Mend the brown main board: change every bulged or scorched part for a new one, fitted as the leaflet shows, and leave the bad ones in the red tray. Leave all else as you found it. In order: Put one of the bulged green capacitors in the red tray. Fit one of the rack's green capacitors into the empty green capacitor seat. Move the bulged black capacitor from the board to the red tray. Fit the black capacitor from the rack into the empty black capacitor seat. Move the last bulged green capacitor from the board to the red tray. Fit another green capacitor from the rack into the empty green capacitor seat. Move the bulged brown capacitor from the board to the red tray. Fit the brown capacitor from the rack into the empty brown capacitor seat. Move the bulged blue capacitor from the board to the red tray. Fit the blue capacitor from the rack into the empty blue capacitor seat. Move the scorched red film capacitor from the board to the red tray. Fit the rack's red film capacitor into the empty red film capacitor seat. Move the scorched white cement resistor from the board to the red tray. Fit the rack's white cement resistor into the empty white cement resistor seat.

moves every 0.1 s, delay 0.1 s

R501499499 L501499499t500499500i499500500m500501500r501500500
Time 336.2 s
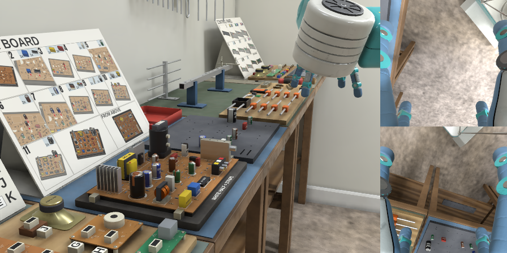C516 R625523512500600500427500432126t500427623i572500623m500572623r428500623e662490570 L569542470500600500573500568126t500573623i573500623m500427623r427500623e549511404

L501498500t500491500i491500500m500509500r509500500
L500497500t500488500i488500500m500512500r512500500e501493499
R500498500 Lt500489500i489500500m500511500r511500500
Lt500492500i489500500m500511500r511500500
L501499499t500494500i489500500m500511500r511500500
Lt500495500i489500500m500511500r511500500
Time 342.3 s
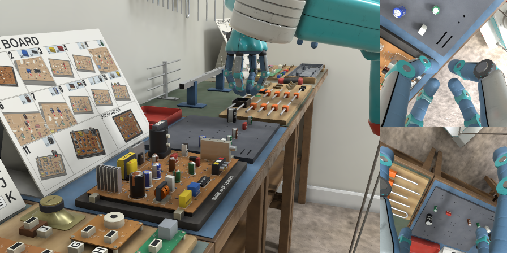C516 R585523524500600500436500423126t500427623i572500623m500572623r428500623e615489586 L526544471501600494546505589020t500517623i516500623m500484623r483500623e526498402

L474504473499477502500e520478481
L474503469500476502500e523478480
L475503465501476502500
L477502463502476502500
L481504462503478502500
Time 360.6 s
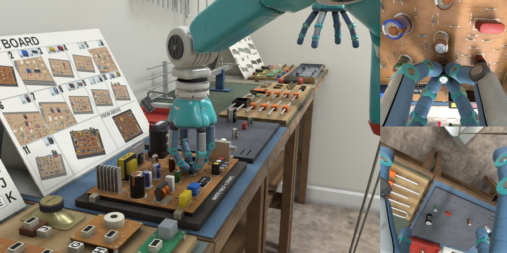C516 R585523524500600500436500423126t500427623i572500623m500572623r428500623e615489586 L499571432500600499458501591010t500512623i512500623m500489624r489500624e545486385

L501494499t500504499i504500499m500496499r496500499
L501486500t500510500i510500500m500489500r489500500
L499477499t500508501i508500501
L492469491i506500501
L484467481500501500500m500497500r497500500
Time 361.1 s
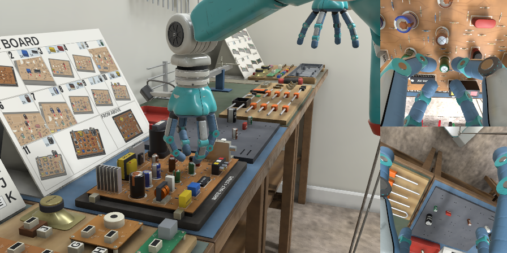C516 R585523524500600500436500423126t500427623i572500623m500572623r428500623e615490586 L498564431500600499458501591029t500522623i521500623m500479623r479500623e547485384

L475475471500502500500
L467485463500503500500
L464492461500503500500
L467496463500502500500
L476504473
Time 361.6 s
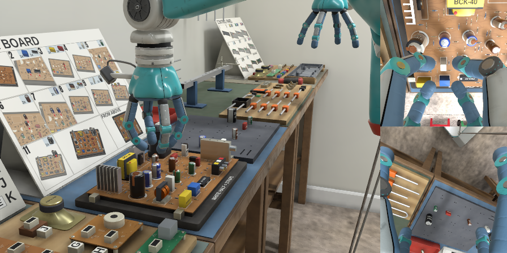C516 R585523524500600500436500423126t500427623i572500623m500572623r428500623e615490586 L482555413500600500462500592031t500522623i522500623m500478623r478500623e547484384

L487511484500501500500
L495508494
hold
hold
L500508500
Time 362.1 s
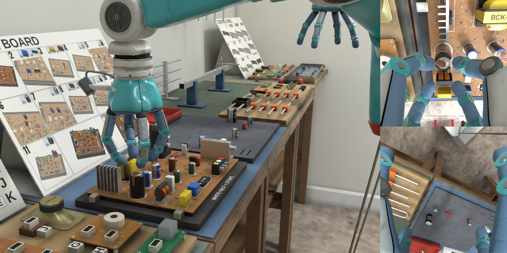C516 R585523524500600500436500423126t500427623i572500623m500572623r428500623e615490586 L477558408501600500463500593032t500522623i522500623m500478623r478500623e544486386

L499517500
L499519500
L500515500
L501508500
L501502500
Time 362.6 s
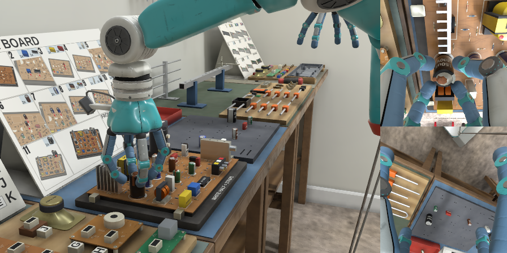C516 R585523524500600500436500423126t500427623i572500623m500572623r428500623e615490586 L477567408501600500463500593032t500522623i522500623m500478623r478500623e542488387

hold
hold
Lt500495500i497500500m500504500r504500500
Li496500500m500505500r505500500
Lt500495500i496500500m500505500r505500500
Lt500495500i496500500m500505500r505500500
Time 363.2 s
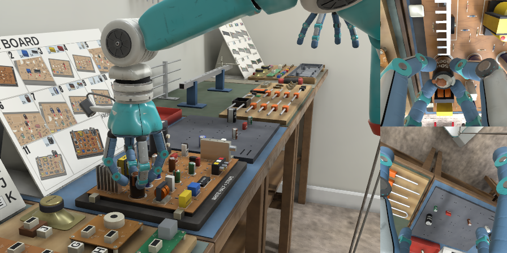C516 R585523524500600500436500423126t500427623i572500623m500572623r428500623e615490586 L477567408500600500463500593024t500518623i519500623m500481623r481500623e541488387

Lt500498500i496500500m500505500r505500500
Lt500500499i495500500m500501499r500500499
Lt500493497i493500497m500509496r508500496
Lt500484492i482500490m500520489r520500489
Lt500482490i478500486m500524486r524500486
Lt500483491i479500487r523500487
Lt500484491
L500494500i480500488
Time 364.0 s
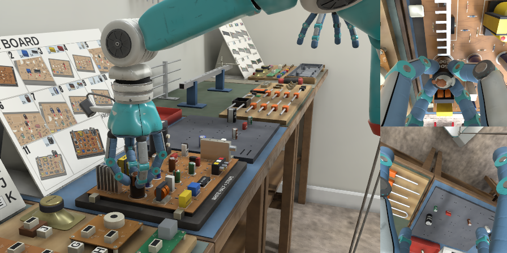C516 R585523524500600500436500423126t500427623i572500623m500572623r428500623e615490586 L477567408500600500463500593018t500515623i516500623m500484623r484500623e541488387

L500490500
L500485500t500483490i478500486m500524485r524500486
L501481500500500501500t500481489i476500484m500527483r526500483
L501481500t500480488i474500483m500528482r527500482
L500485499
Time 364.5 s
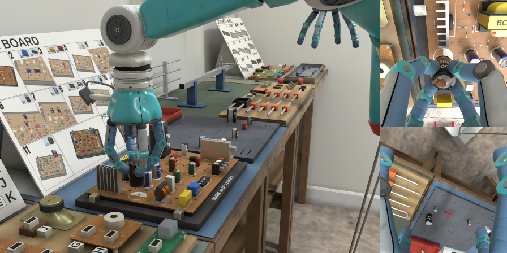C516 R585523524500600500436500423126t500427623i572500623m500572623r428500623e615489586 L477562408500600500463500593018t500515623i516500622m500484623r484500623e542487387

L500490499
hold
L501498500
hold
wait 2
L500487501500501500500t500482490i477500485m499525484r524500485
